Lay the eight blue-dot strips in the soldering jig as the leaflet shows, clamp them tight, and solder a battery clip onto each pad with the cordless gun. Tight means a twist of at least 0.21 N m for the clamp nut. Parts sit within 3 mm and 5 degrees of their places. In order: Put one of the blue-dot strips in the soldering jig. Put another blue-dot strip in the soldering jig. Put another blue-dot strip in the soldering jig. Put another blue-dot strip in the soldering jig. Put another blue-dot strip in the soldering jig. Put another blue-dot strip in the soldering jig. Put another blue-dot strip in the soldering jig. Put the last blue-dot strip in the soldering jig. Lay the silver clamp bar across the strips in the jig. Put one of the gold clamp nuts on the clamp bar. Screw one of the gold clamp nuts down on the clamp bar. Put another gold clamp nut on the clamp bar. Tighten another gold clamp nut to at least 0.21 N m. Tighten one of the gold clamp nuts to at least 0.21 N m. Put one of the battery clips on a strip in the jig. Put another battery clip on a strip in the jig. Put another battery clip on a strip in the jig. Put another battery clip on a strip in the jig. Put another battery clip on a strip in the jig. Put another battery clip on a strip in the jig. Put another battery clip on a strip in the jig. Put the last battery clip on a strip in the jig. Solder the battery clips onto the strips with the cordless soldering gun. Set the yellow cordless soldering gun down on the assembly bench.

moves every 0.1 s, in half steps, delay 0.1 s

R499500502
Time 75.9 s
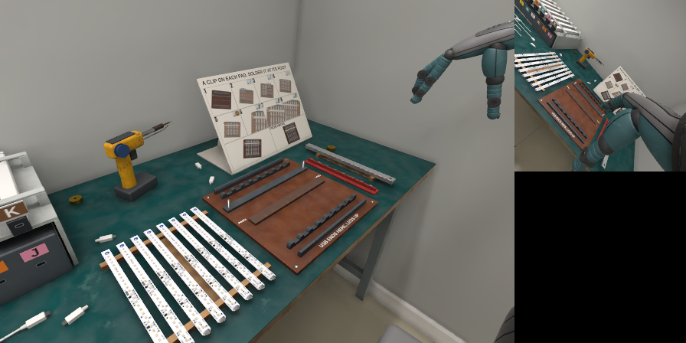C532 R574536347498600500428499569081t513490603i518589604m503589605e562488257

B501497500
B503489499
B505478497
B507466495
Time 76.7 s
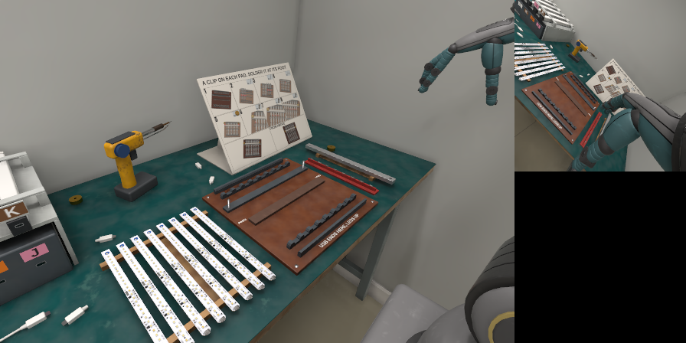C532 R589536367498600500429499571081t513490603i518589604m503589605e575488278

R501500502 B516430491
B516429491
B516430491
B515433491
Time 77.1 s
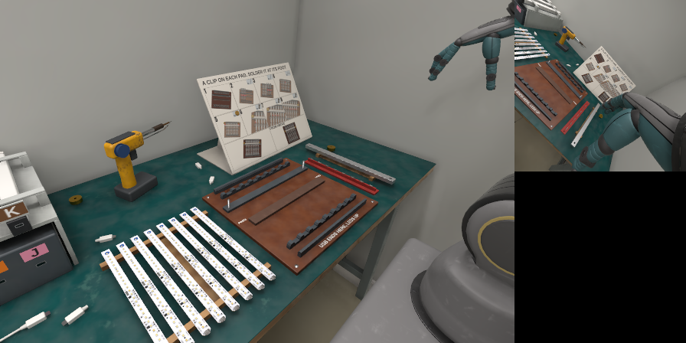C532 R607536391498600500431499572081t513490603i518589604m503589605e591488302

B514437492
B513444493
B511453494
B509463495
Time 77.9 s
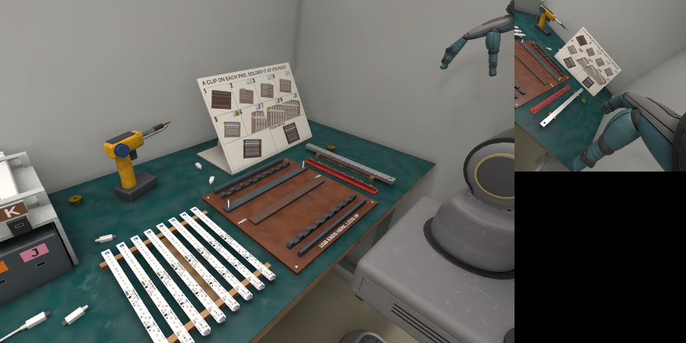C532 R627536417498600500433499574081t513490603i518589604m503589605e608488327

hold
hold
hold
hold
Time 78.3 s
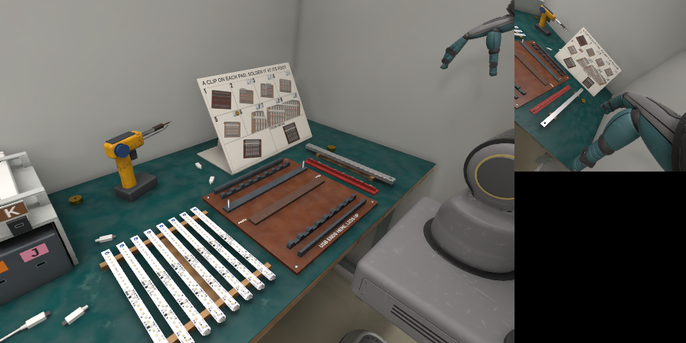C532 R627536416498600500433499574081t513490603i518589604m503589605e608488327

hold
R499506502e500508500
R499520502e500520500
R499536502e500536500
R498552501e500548500
R498568501e500556500
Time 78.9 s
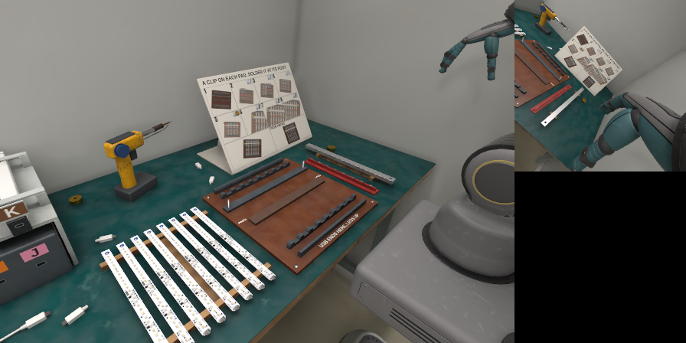C532 R627540416498600500433499574081t513490603i518589604m503589605e608492327

R498570501e500558500
R501564502e500558500
R501558502e500558500
R501556502e500558500
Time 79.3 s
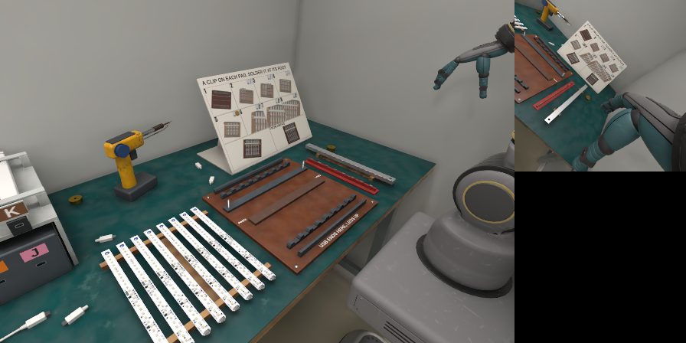C532 R627550416498600500433499574081t513490603i518589604m503589605e608501327

R499556502e500558500
R499556502e500558500
R499558502e500558500
R498558501e500558500
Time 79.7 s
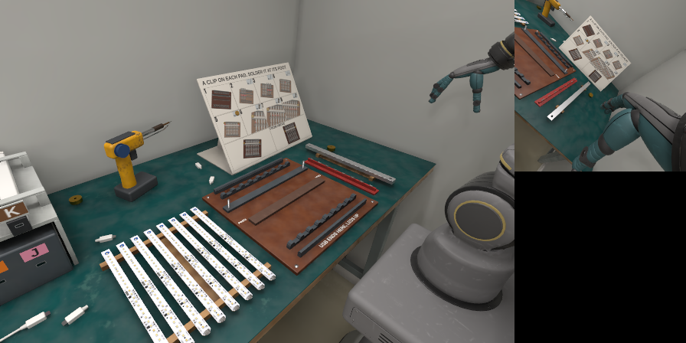C532 R627559416498600500433499574081t513490603i518589604m503589605e608510327

R498558501e500558500
R498558501e500558500
R501552502e500558500
R501540502e500554500
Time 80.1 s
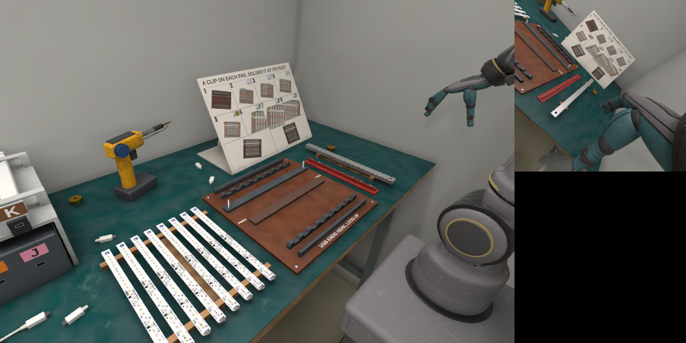C532 R627568416498600500433499574081t513490603i518589604m503589605e608519327

Re500538500
hold
R498504501
hold
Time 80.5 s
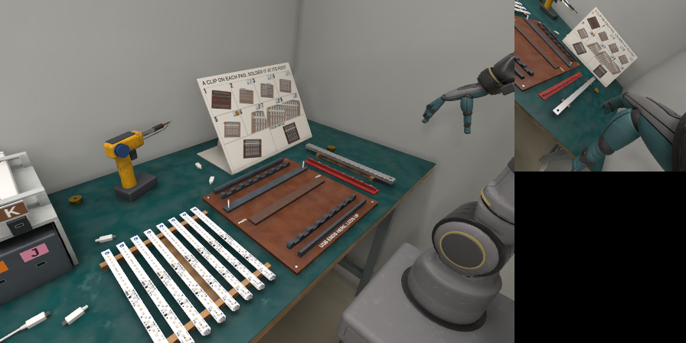C532 R627571416498600500433499574081t513490603i518589604m503589605e608524327

hold
Rm500499500
Ri498500500m500487500
Ri497500500m500460488
Ri496500500m501453471
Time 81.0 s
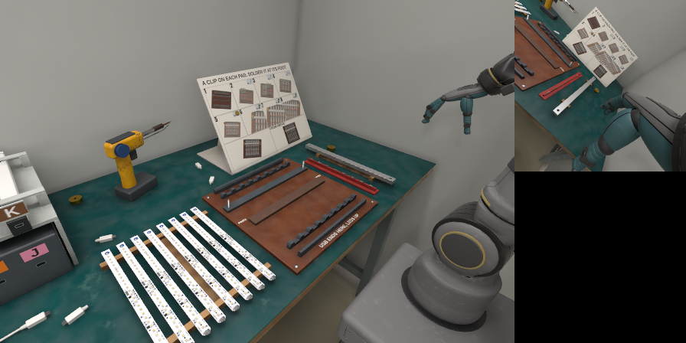C532 R627571416498600500433499574079t513490603i516589604m503574604e608524327

Rm502463460
Ri498500500m502483468
hold
hold
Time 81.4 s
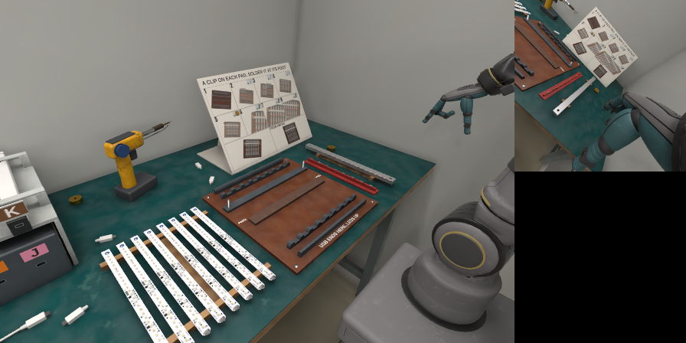C532 R627571416498600500433499574061t513489603i513589604m505537565e608524327

Rm500499498
R491502498500496500500t500505501i499495501
R479504494500492500500t500509500i499490499m500500499
R455510482500484500500t500512496i500489496
R426516470500476500500t500513489i500488489
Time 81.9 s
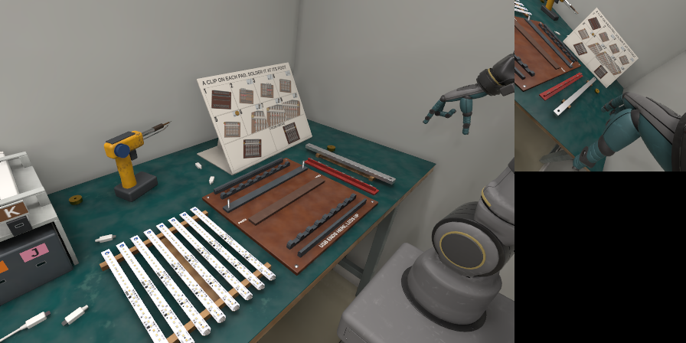C532 R625571416498600500431498573050t513496604i512581605m505537563e609524325

R400524457500468500500t500512487i500489488
R380528446500462500500t500510490i500490491
R368532441500458500500t501511495i501490496
R363532439500456500500t501510498i501491499e513516452
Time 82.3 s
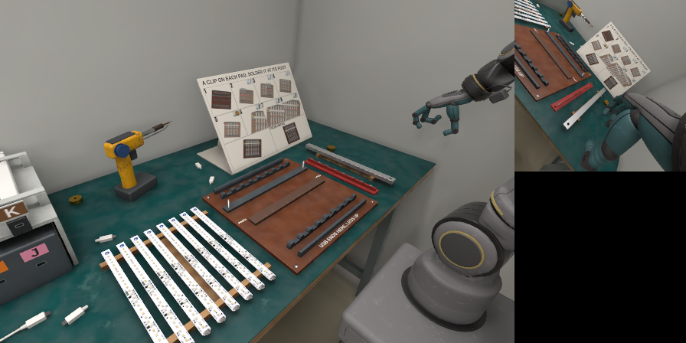C532 R610575409498600500421499561029t513511592i513567592m505537562e613527316

R361534439500454500500t501511499i501492500e500510465
R359532440498454501500e486504475
R359534440498452501500t500503500i500499500e489502484
R359534440498452501500t500498499i501495498m500500499
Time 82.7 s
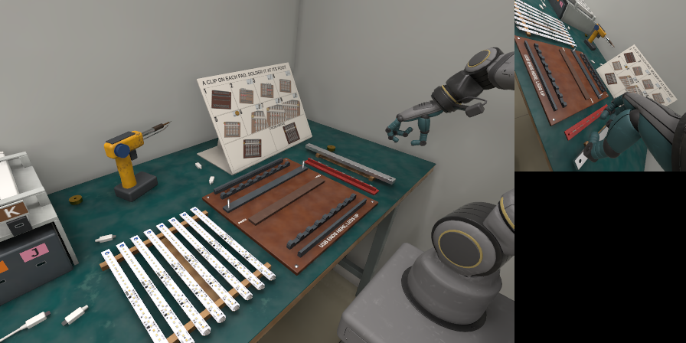C532 R588580400499600500408499540013t514522590i514558592m505537562e613528310

R360534437498452501500t500496500i501497500m499500500
R360536437499454502500t500501500i500498500m500500501
R360534437499454502500m500500501
R358534438499454502500i500499500
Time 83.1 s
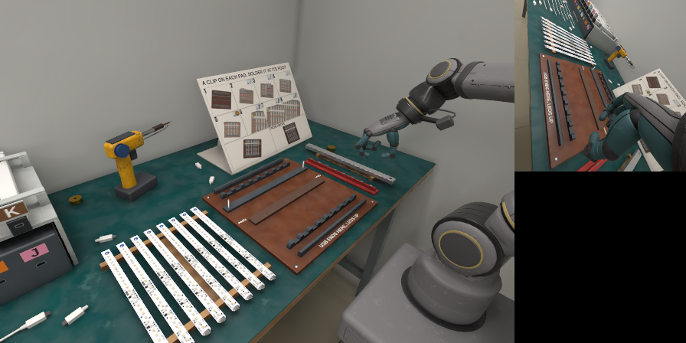C532 R566585390499600499401500516013t514520590i515556592m505537562e614528311

R358532438499454502500t501508497i502491496m500500498
R358534438499454502500t500501500i500499500m500500499
R361534439499454502500
R359534440499454502500i499505502m500500501
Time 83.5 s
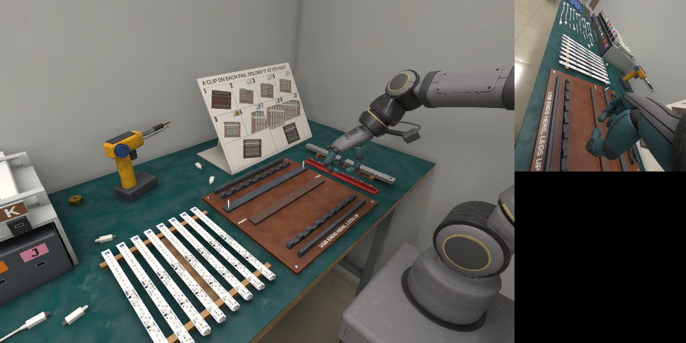C532 R544590380500600498400499492006t514525589i515552590m505537561e611525319

R359534440499454502500
R359534440501452502500
R358534438501454502500
R358534438501454502500
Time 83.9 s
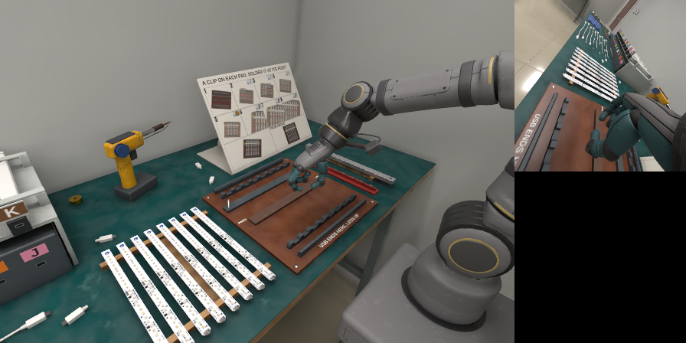C532 R522595370500600498405500468010t514523591i515555592m505537562e601523330

R356534436499454502500
R358536436499454502500
R363540440499454502500
R375546445499458502500
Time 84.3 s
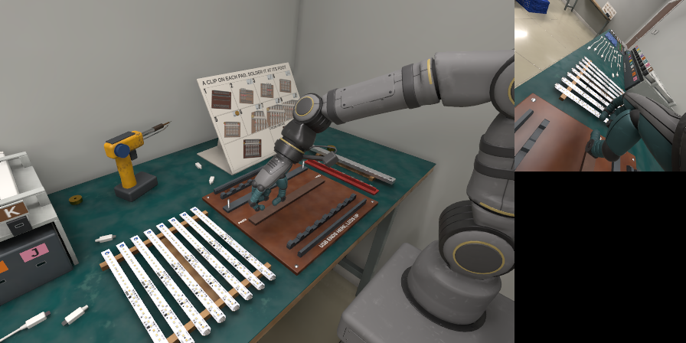C532 R500601360501600498416500446010t514523591i515555592m505537562e583524338

R402550458499468502500
R438552473499480502500
R467544487
R488530495
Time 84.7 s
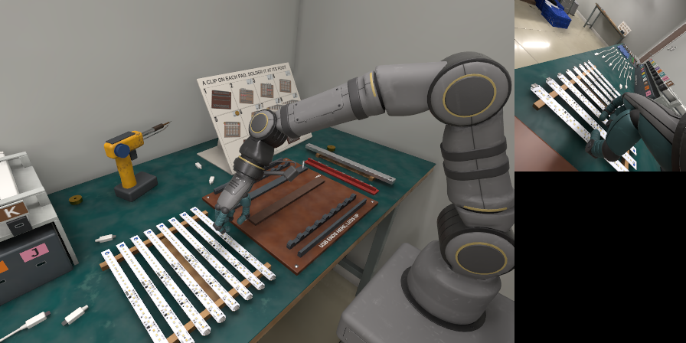C532 R486608353501600498426499432010t514523591i515555592m505537562e571529343

hold
hold
R501500502500500500500
hold
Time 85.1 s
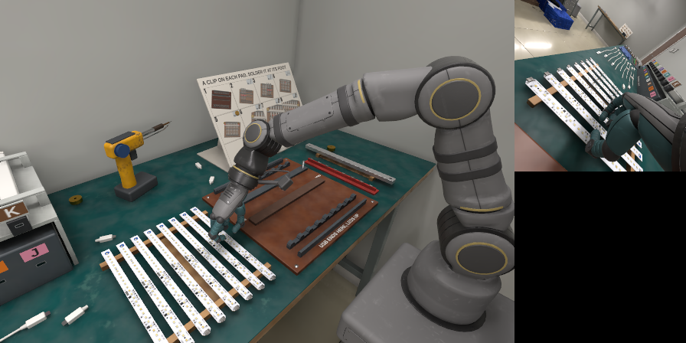C532 R485611353500600498427499432010t514523591i515555592m505537562e570529343

hold
R502506508
R506514513500502500500
R508528519
R507536517
R506536513
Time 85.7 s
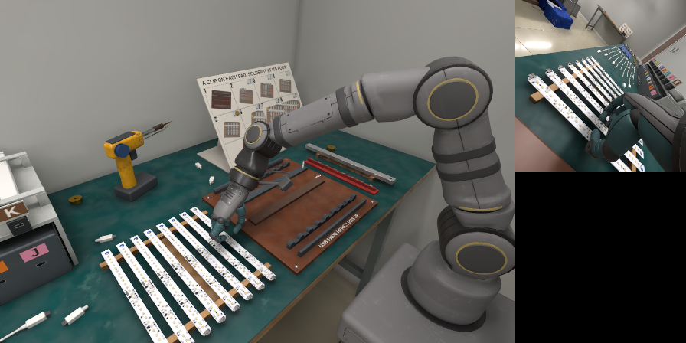C532 R485613354500600498426499432010t514523591i515555592m505537562e569530345

R504530507
R503520503
R501510502
hold
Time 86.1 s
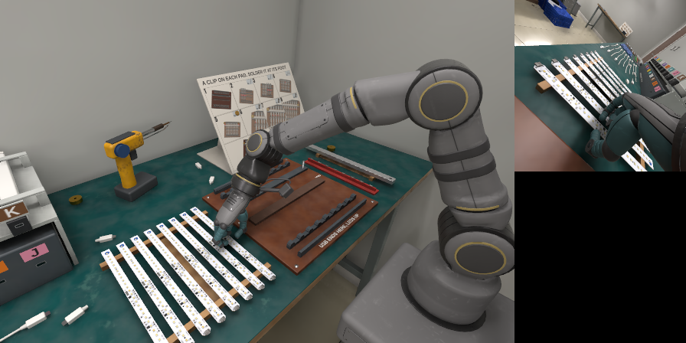C532 R486618355500600498426499433010t514523591i515555592m505537562e568531346

hold
Rt501503500i500498500
Rt500505500i500495500
hold
Rt500503500i500495500
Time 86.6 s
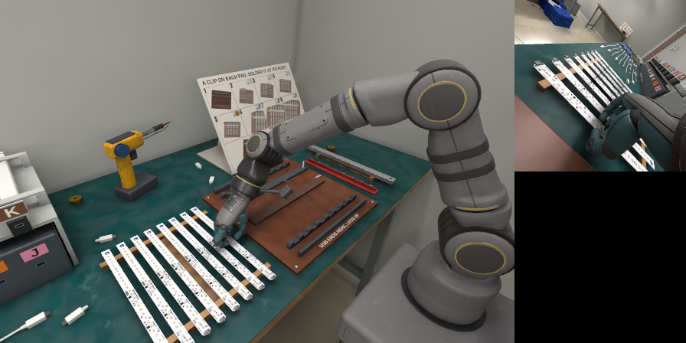C532 R486618355500600498426499433005t514527591i515552591m505537562e568531346

Rt500498500i500499500
Rt500500499i500498499m500500499
Rt501502498i501497498m500500497
Rt501503498i501496498
Rt501503499m500500497
Rt500504499m500500497
Ri500496499
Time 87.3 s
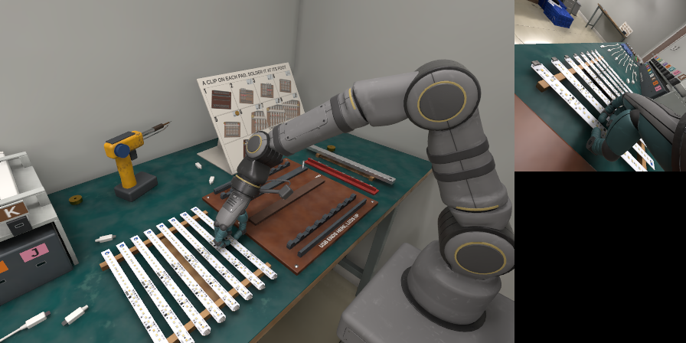C532 R486618355500600498426499433005t515526590i515551591m505537558e568531346

Rm500500497
hold
hold
Rm500500498
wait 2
Rm500501498
hold
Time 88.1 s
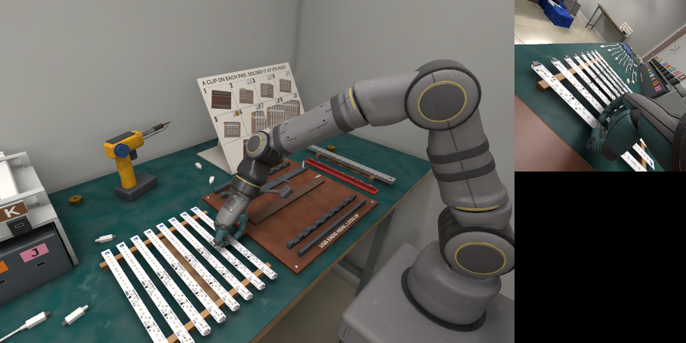C532 R486618355500600498426499433005t514526590i515551591m505538553e568531346

hold
R501488502
R501472502
R504446505t501505498i501495498
R512428511
R531428535
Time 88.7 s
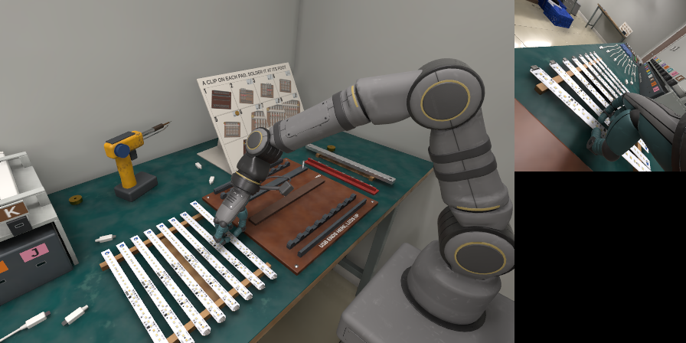C532 R486613356500600498426499433005t515526590i515550592m505538553e570529344

R555440559
R574460582
R586482591
R583504590
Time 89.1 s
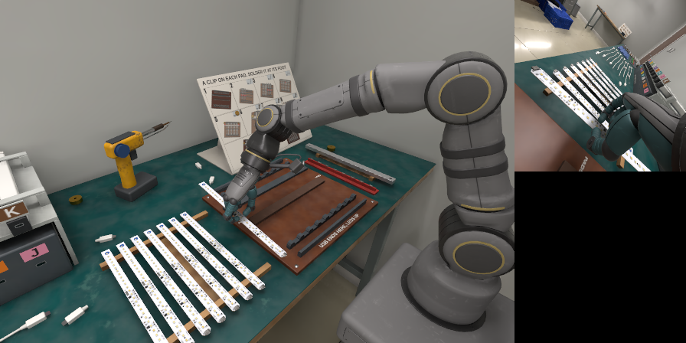C532 R494605364500600498426499433005t515526590i515550592m505538553e576527344

R571520579
R549532554
R530536531
R512528513
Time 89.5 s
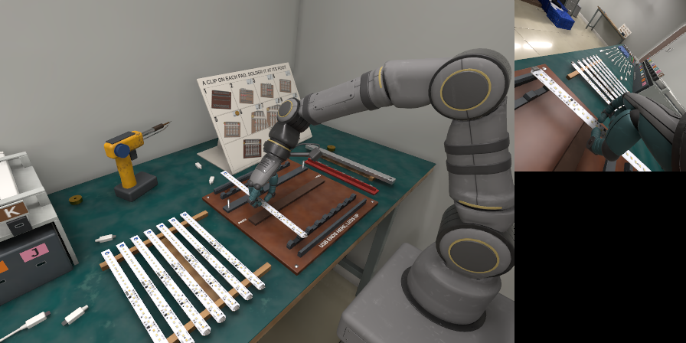C532 R504607375500600498426498433005t515526590i515550592m505538553e578527347

hold
hold
hold
hold
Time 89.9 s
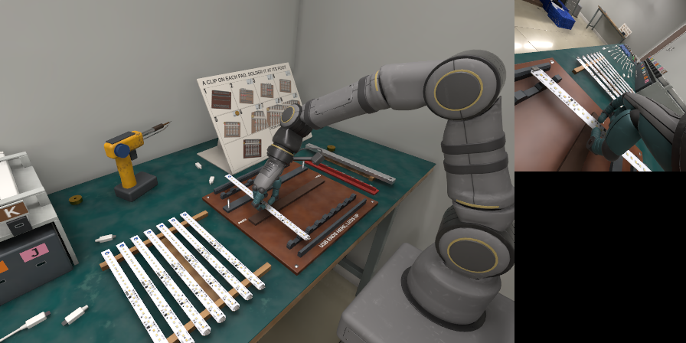C532 R505610376500600498426499433005t515526590i515550592m505538553e577527347

R498504499498500499500
R493508496494498495500
R487516491491498492500
R485520490489498491500
R485524492489498491500
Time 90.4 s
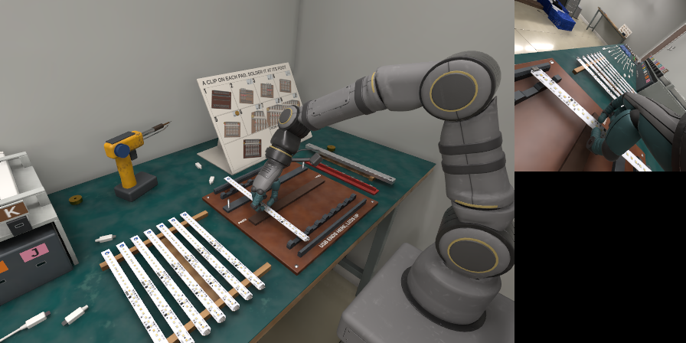C532 R504612375503600495427499432005t515526590i515550592m505538553e575529349

R490526495
R495522497
R498518499
R500510500
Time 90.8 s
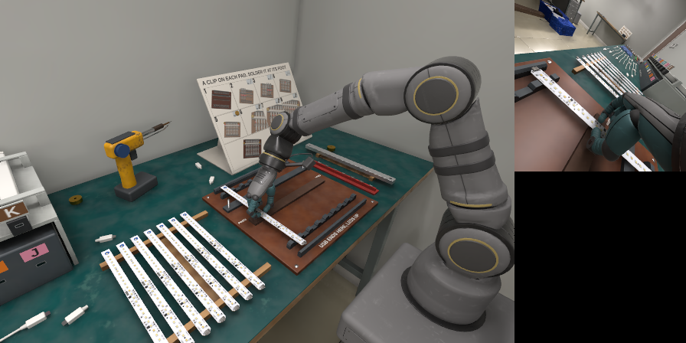C532 R503616374506599491427498432005t515526590i515550592m505538553e572531351

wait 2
Rt500504499i501496498
Rt500501500i500499500
Rt500499500i500501500
Rt500498500
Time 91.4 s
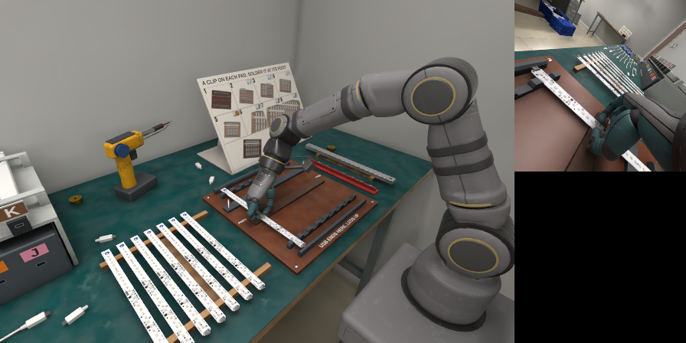C532 R502617374506599491427498432005t515526590i515550592m505538553e572531351

Rt500497500i500503500
Rt500496500i500503500
Ri500504500
Rt500497500i499503500
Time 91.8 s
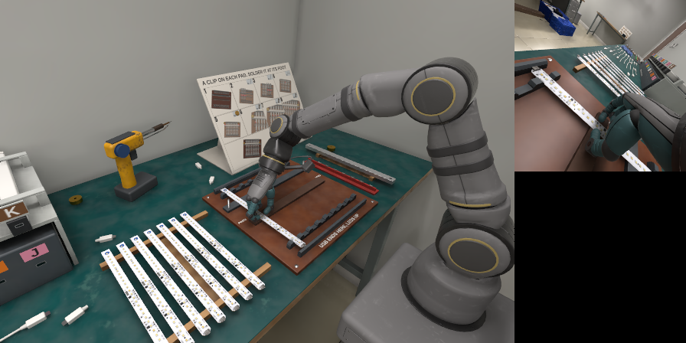C532 R503617374506599491427498432010t515523590i515553591m505538553e572531351

R500496500
R500478500t500498501i499502501
R494456495t500500501
R473444473501500502500t500502500m500499504
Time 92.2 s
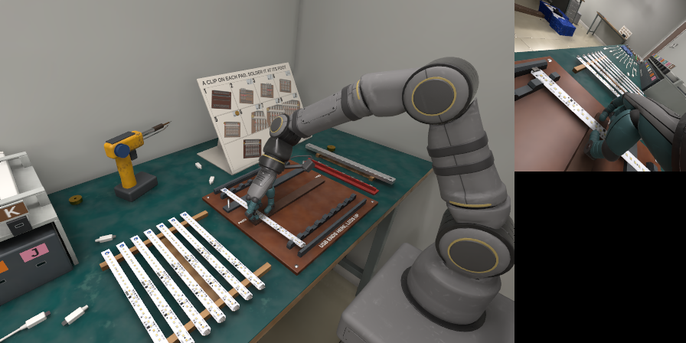C532 R502614374506599491427498432013t515521591i514556592m505538553e572530351

R448444444504502505500m500500505
R423460416506502507500m500500506
R410476401509502508500m500500505
R407492396509500508500m500500504
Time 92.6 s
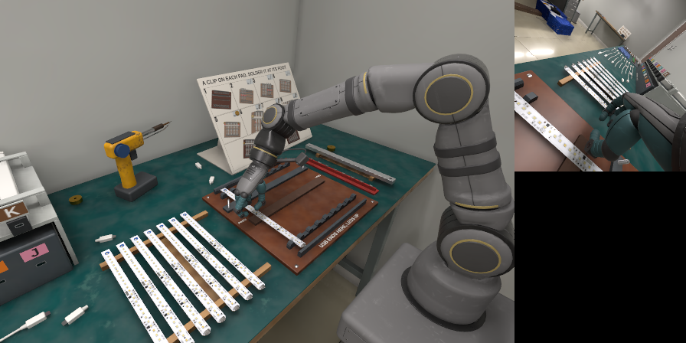C532 R493607364504600494427499432011t515523590i514556592m505537559e573529346

R413504405509500508500m500499503
R435518428m500500502
R457528454
R479524477m500500501
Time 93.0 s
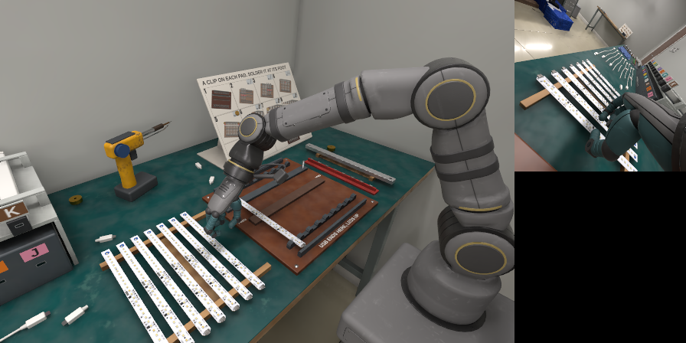C532 R481609351501600498427499432010t515523590i514556592m505537562e568530344

hold
hold
hold
hold
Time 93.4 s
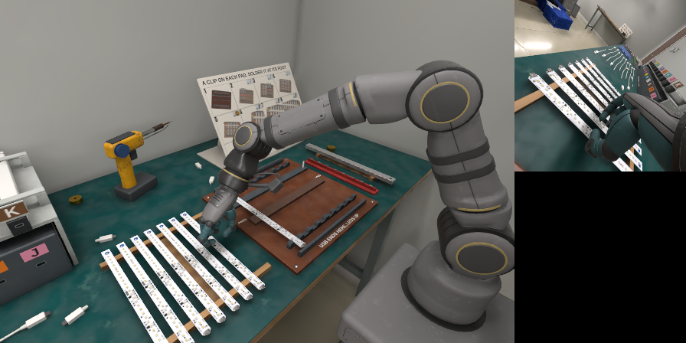C532 R480611350501600497427499432010t515523590i514556592m505536562e567531344

hold
hold
R501498504
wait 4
R502508501
R503518503500502500500
R503528503
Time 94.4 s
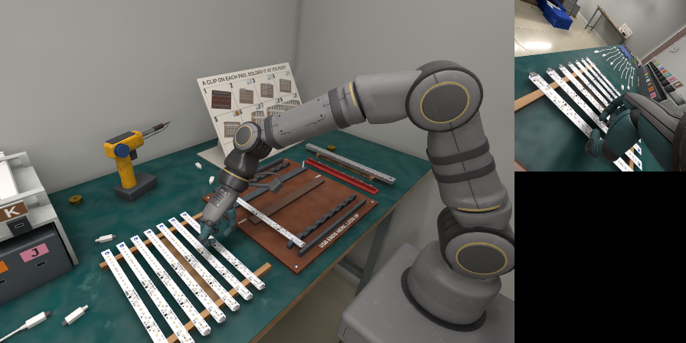C532 R480612350500600497427499432010t515523590i514556592m505536562e567531345

R502534501
R502534501
R502528501
hold
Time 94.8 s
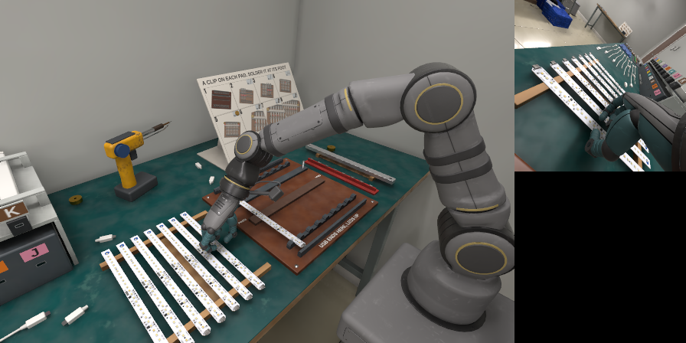C532 R480617351501600497426499433010t515523590i514556592m505536562e566532346

R501508502
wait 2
R500500500i500499499
hold
Rt500502501i501497500
Rt500505500i501495500
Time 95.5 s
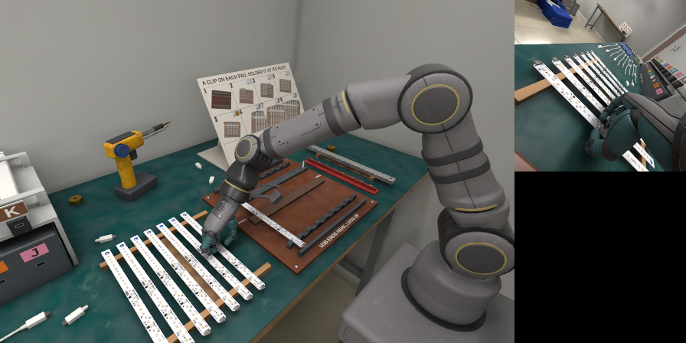C532 R480618350500600498426499433010t515523590i514555591m505536562e565532346

hold
Ri500495500
Rt500498500i500499500
Rt500500499i500498499m500500499
Rt500502498i501497498m500500497
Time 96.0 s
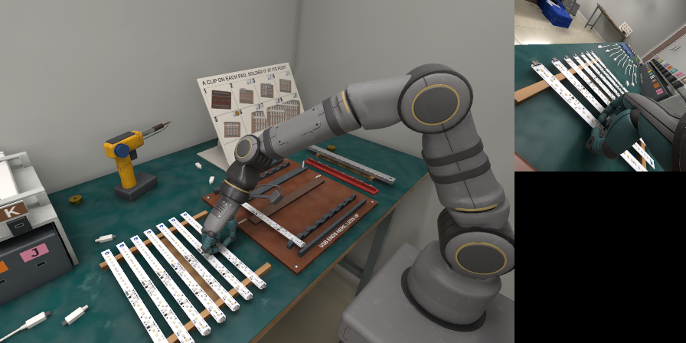C532 R480618350500600498426499433005t515526590i515551591m505536562e565532346

Rt500504498i500496498
Rm500500497
Rm500500497
Rt501504499i501496499
Rm500500497
hold
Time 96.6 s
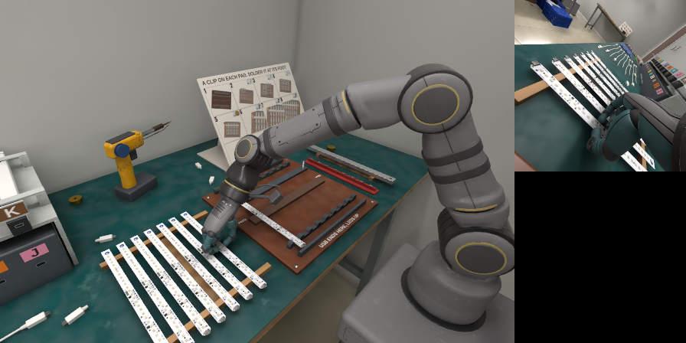C532 R480618350500600498426499433005t515526590i515551591m505537557e565532346

hold
Ri500496498m500500498
hold
hold
Rm500501498
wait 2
R501486502
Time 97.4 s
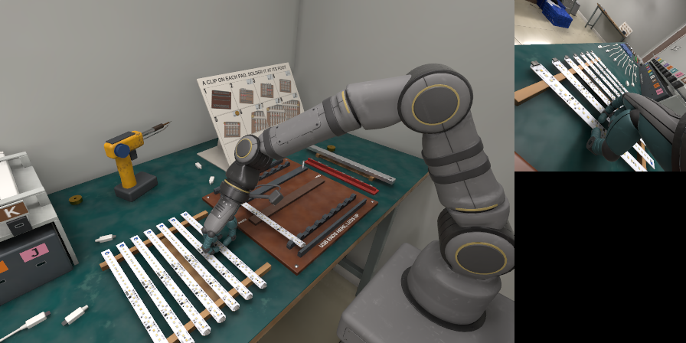C532 R480618350501600498426499433005t515526590i515550592m505537553e565532346

R503470503
R507442508
R516422518t500505498i501495498
R538424543
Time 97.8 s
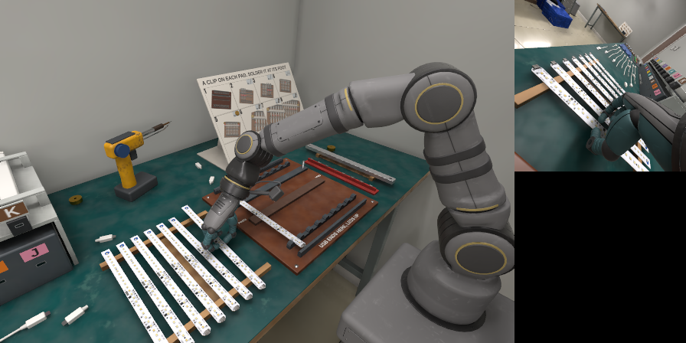C532 R481613351500600498426499433005t515526590i515550592m505538553e568530345

R564442569
R587466589
R598484598
R602494603
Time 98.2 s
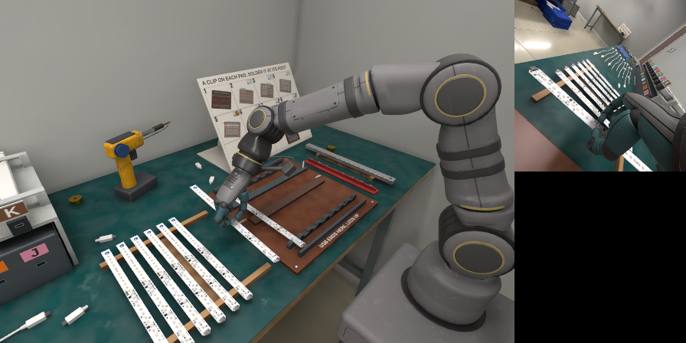C532 R490604361500600498426499433005t515526590i515550592m505538553e575527345

R602500603
R596510597
R584520586
R560532561
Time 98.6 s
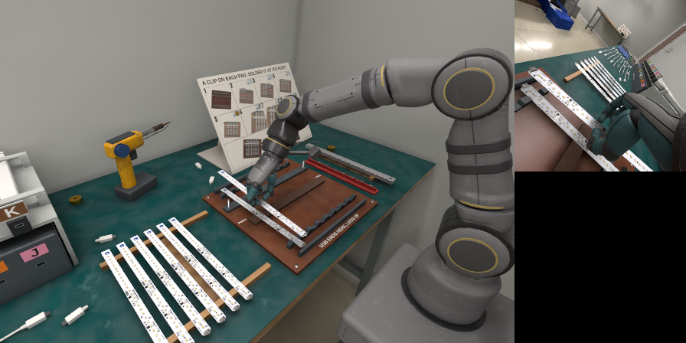C532 R505605376500600498426498433005t515526590i515550592m505538553e580527347

R536536535
R515530516
hold
hold
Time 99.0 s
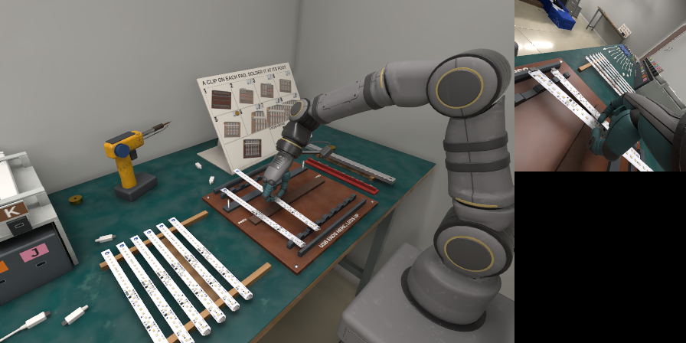C532 R511610382500600497426498433005t515526590i515550592m505538553e579527349

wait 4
R500500500
hold
hold
R495504497498500499500e489502497
